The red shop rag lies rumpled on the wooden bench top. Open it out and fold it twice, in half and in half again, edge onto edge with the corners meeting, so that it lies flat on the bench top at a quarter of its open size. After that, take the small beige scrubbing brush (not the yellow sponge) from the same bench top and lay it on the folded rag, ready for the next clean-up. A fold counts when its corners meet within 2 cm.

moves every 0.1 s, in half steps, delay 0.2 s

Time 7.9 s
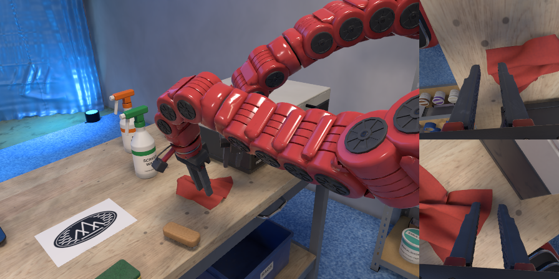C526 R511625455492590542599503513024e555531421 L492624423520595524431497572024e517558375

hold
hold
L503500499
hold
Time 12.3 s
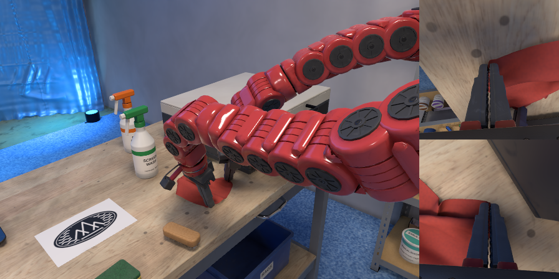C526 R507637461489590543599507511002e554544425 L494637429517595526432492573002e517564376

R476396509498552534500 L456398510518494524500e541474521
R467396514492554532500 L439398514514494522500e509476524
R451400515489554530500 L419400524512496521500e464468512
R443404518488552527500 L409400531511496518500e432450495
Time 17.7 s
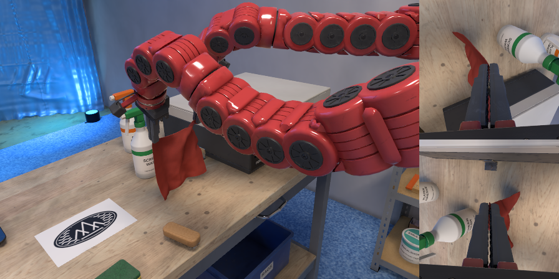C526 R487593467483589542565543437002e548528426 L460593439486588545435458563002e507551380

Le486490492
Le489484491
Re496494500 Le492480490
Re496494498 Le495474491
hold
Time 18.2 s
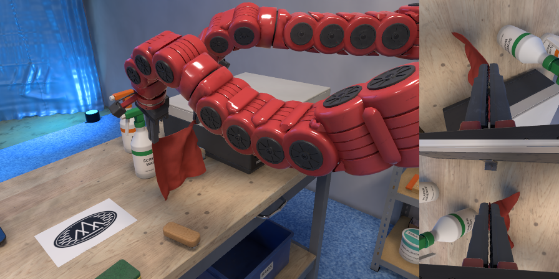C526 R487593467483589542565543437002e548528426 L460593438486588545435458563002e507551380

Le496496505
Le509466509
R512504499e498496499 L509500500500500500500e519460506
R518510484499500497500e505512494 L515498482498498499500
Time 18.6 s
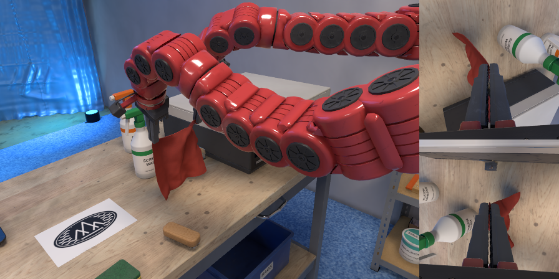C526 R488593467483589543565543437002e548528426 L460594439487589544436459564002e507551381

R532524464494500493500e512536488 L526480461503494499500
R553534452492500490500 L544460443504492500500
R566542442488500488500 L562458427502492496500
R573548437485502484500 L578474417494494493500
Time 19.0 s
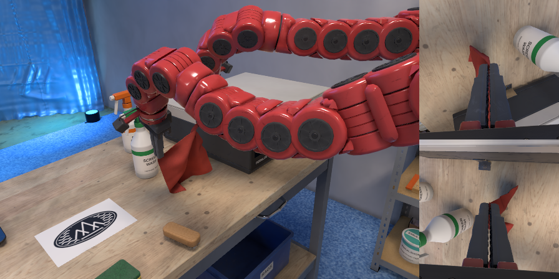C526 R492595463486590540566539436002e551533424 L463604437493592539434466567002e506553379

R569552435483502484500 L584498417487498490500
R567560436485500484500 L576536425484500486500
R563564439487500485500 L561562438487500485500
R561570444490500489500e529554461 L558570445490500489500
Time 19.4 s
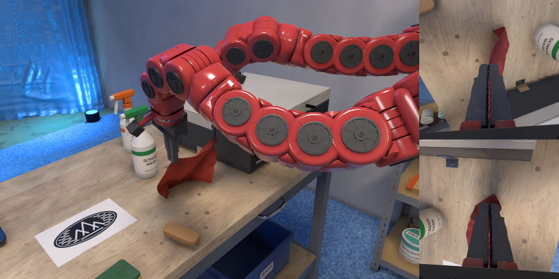C526 R504604451494594532568528433002e557541420 L476604423496594534431472567002e511553364

R555570446493500492500e525566441 L556574444492500490500
R552574445494500495500e524578423 L555574446
R554576445495500496500e519580416 L551576446496500494500
R555578448496500494500e521574421 L550578448496500494500
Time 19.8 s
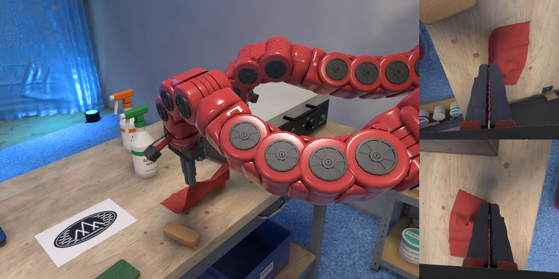C526 R514616442499596527570520431002e562552410 L486616414501596530430480568002e514560353

R556578451496500494500 L551574451494500493500
R556574451495500491500 L555574448493500490500
R552566449493500490500 L555566448492502490500
R547552455491500491500 L548556454491500491500
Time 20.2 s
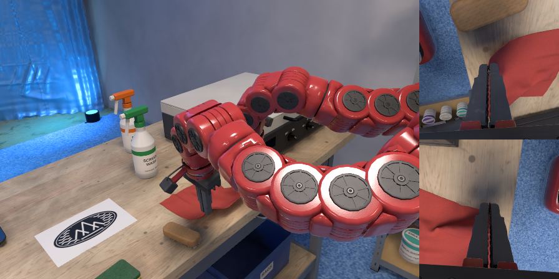C526 R523631433503597524571515431002e567565396 L495630404505596526429485569002e518568344

R536538466492500494500 L536538466493500492500
R522524481 L520522481
R510510493499500497500
R503502499
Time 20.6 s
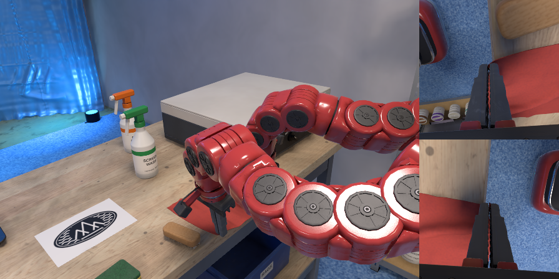C526 R530638426507598520571509430002e570569392 L502638398510597522429491570002e520573340

hold
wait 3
R502500501 L503502499
R499500502
hold
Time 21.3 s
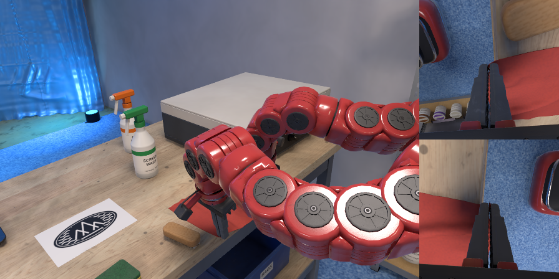C526 R530639426508598520571509430002e570569392 L502638397510597522429492570002e520573340

L500502500
hold
hold
hold
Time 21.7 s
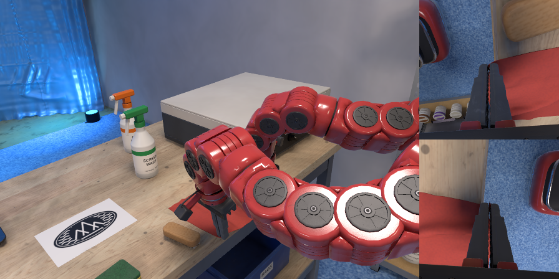C526 R530638426508598520571509430002e570569392 L502639397510597522429492570002e520573340

R498484505501502503500 L494482508501502503500
R489464515503504503500 L485462519
R474444528505504504500 L469442534504504506500
R459438541505506504500 L454438547504506506500
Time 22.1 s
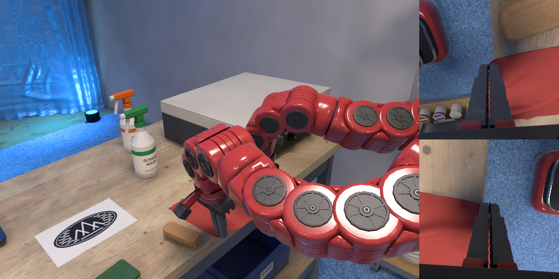C526 R529636427507598520570510430002e569568392 L501636399509597522429491570002e519572341

R444450556503504503500 L436448563
R432468568503502503500 L427468572503502503500
R431496574 L427492577
R434512571503500503500 L432510572
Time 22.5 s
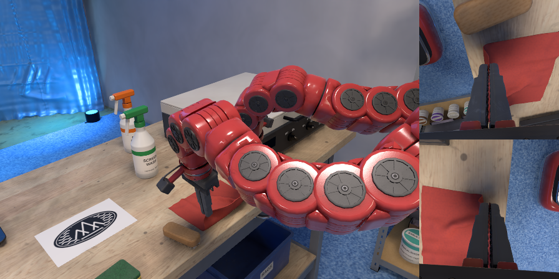C526 R519626436505597523568513428002e562560405 L489626409508597524431487572002e515566353

R447522559505500509500 L445526558499500502500
R459530543508500512500 L460536545496500500500
R468540532509500515500 L468544536494498499500
R471546529511500514500 L477548531492500498500
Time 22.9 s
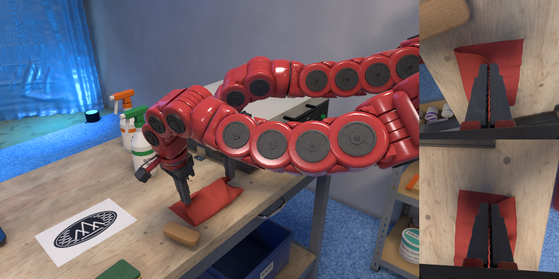C526 R508630448503596526568517429002e554553419 L478630420509596525431488572002e512561374

R473542525509500513500 L479544526494500499500
R481536518509498509500 L482532520496502500500
R489520510 L487516509
L493504501498500504500
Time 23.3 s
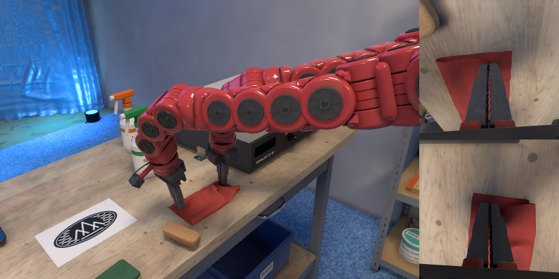C526 R503637453497595531566526429002e551554420 L474638426513597521431493572002e505553387

R504502500501500503500 L501498498
hold
R504504500
R503504499
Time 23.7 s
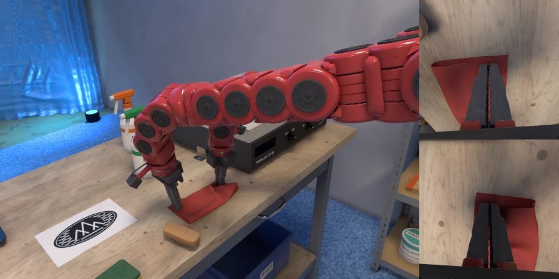C526 R502637453495594533566528430002e551554420 L473638426511597520431493572002e504552388

hold
L503500499
hold
hold
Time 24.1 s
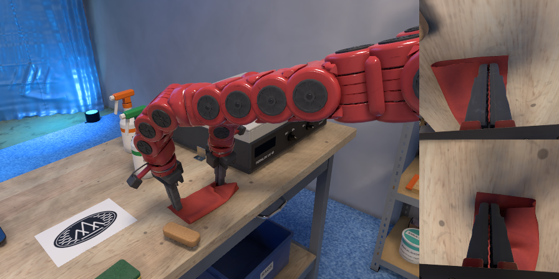C526 R502638453495594533566528430002e550554420 L472638426511597520431493572002e504552388

R505502498
hold
hold
hold
R505504502 L505500504506502505500
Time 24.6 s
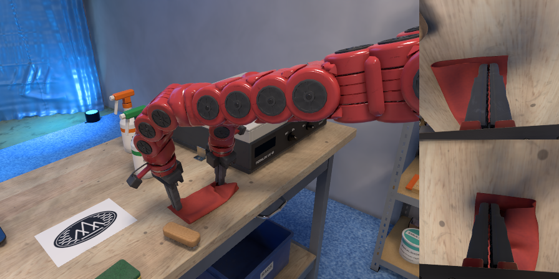C526 R502638453495594533566528430002e551554420 L472638426511597520431493572002e504552388

R506504507500500500516 L502498510511502509517
R501502512504498502500 L496498514
R495496515508498506519 L491496516505500504520
R486494520512500512500 L481496518506500505500
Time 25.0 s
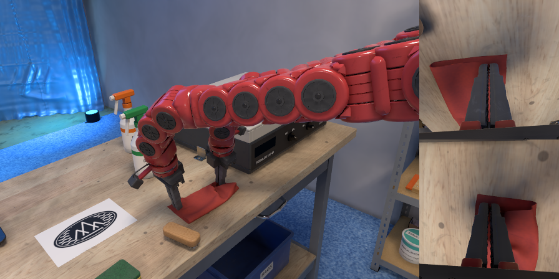C526 R502638454495594533566528430017e550554420 L472638428508597525432487572009e507553388

R481494527515500516500 L473494521510500511500
R481490531515500516500 L469488523515498516500
R483480532512500512500 L474478523515498516500
R490452522500500500500 L488452517509498509500
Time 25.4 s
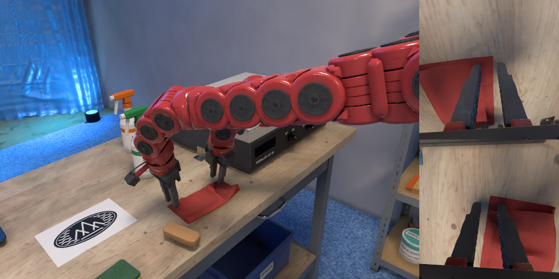C526 R499637459488591540564538433022e553559419 L467637431503595530433480571022e506554387

R501430507488500488503 L498432510504494502504e507468508
R515432491485500489500 L506440505502486496500
R524450476489502495500 L514466502502478496500
R535468472e520442518 L517484501502474496500
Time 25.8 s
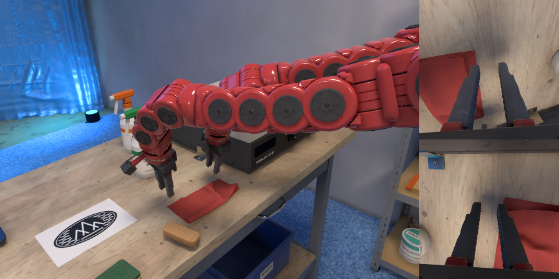C526 R497627461490592538565535432025e550546424 L465627434499594533431475568026e509552386

R537474471497504503500e526446510 L518490499502472496500
R535474472e522442506 L515490496502472496500e526490505
R531482475 L512494497503476499500
R521492483e516492503 L510496498
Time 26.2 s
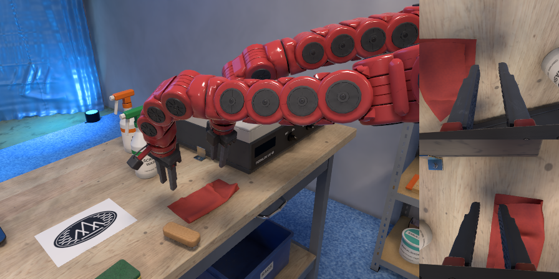C526 R502621456489593536563535431025e555536426 L467624434495594534420476554026e514551387

Re516522507 L505500498500494500500
Re517540506 Le498498504
Re515544500 Le494498504
Re512546492
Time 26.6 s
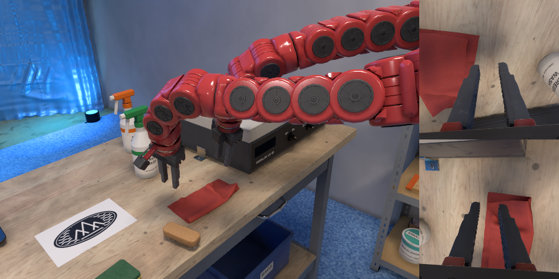C526 R505620454490593536563534430025e558536426 L468624434493594535416476549026e517551387

Re513548486 L503500497
Re508542482
R503500499e504542477
Re499542473
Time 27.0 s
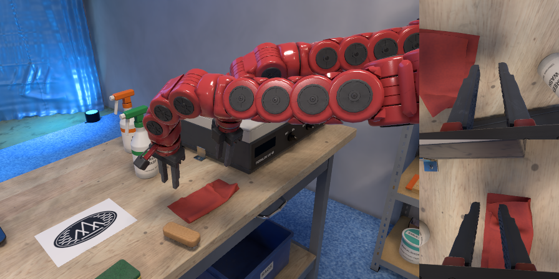C526 R505620454490593535563534430025e560544424 L468624434493594534416476549026e517551387

Re496536474 L503502499
Re497532472
R505504498500500500500e494532475
Re491528476
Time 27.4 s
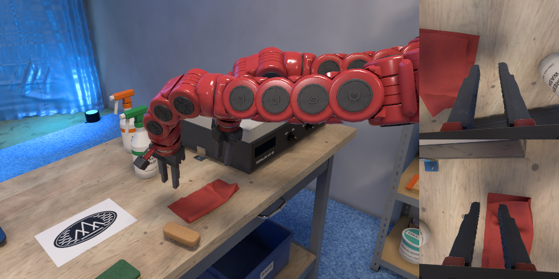C526 R505620454490593535563533430025e560552419 L468624434493594534416476549026e517551387

Re493526477 L504500500500500500503
R521490488501502503500 L517498501501482498500e518506499
R548474478498506505500 L533496504502460495500e542512495
R577468471495512506503 L545490507505444494500e554522483
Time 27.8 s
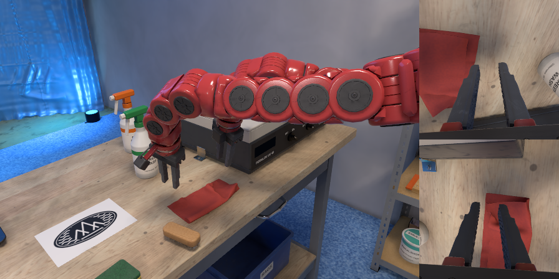C526 R505619454489593535562534429025e560557414 L469624434493594534415476547028e518551387

R587472483491516505500 L549486514505442494500e536534470
R588478496489520504500 L550490516502444492500e519536467
R584482508486520502500 L553500518501444489500e513530477
R597482518483524503500 L561502526501436487503e516522494
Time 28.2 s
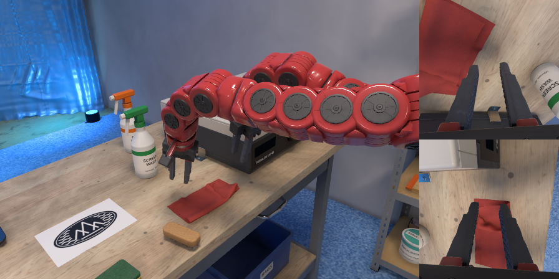C526 R520614450487594531555532423028e567560401 L477622436485593532403479514029e526557382

R614480526483530503505 L573502533504428486504e524518511
R626480531480534504500e524484515 L581504535504424486500e527522523
R628484537482538505504e523484532 L581504539506426487500e530526536
R626488547481540507500e527480547 L578506540508430488500e536522545
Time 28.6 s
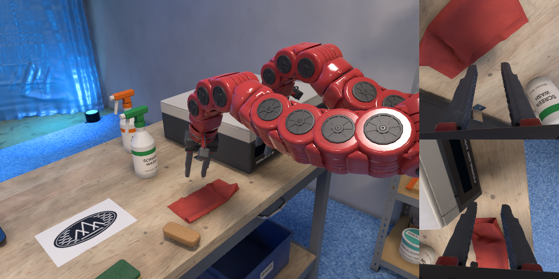C526 R539610455488597522540525412033e572559400 L489622442479594525405486472033e530561382

R617492551484542506503e524478557 L572508544507436490500e547516552
R602494547487536505500e521476556 L562510537506446492500
R580496537489528504500e518476548 L548506529504460495503
R546496519493516501500 L528504515503478497500
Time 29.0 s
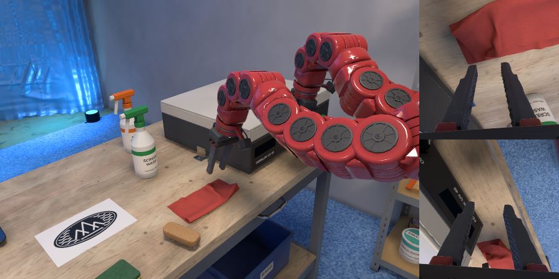C526 R560609464488598515516517403040e577556407 L502623449475595520424493436033e537565390

R519498506
L503500499500498500500
hold
L501500498
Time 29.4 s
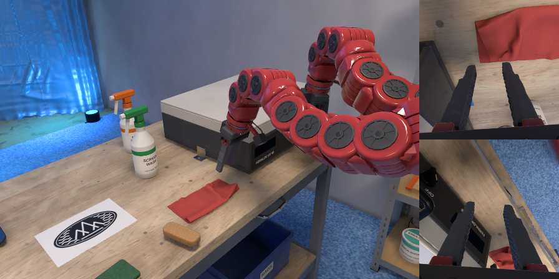C526 R566608467488599512509513401040e578554411 L505624451475595518430495428036e540565392

hold
hold
hold
hold
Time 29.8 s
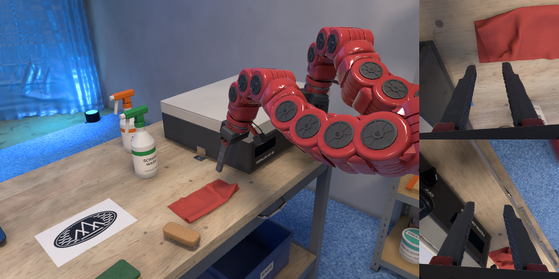C526 R566608467488599512509513401040e578554411 L505624451474595518430495428036e540565392

hold
hold
R499500497 L499502497
hold
hold
L501500498
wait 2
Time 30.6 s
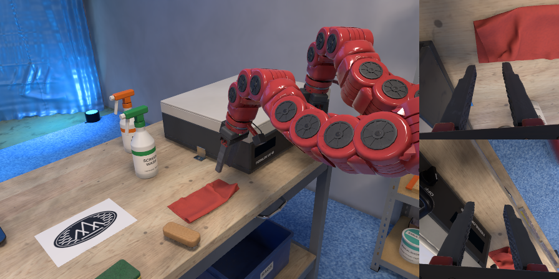C526 R566608467488599512509513401040e578554411 L505624451474595518430495429036e540565392

R481504489502500501496 L490500489498510499500
R458508481504498502490e491514487 L477500478496522500496
R428512469503496503500e487522481 L460498466493536501500
R411514464505494504484e483520479 L452498460493546501495
R398516458505494504500 L444498455491552500500
R396518457505494504494 L444498455491554500500
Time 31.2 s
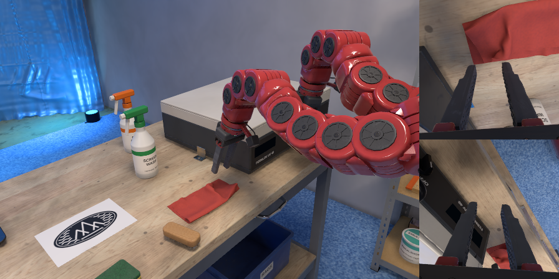C526 R557609463487598514510515402024e576557407 L500624447477596519420492440031e535564388

R396518459505494504500 L444500455491554500500
R394518463506492505494 L446502455491554500496
R395524470509494504500 L447508458491552500500
R397532479513494501496e472520518 L449512461496550500500
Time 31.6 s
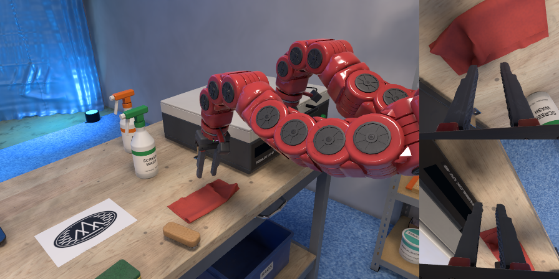C526 R538613456486598516514518403012e573558404 L490623439484597520405490471027e526563383

R399542489517496497500 L452516465497544501500
R404550498519496493500 L454522466500540500496
R406554503521496492500e447508548 L457528469501538498500
R413554508520496494493e436496548 L459528475503538499500
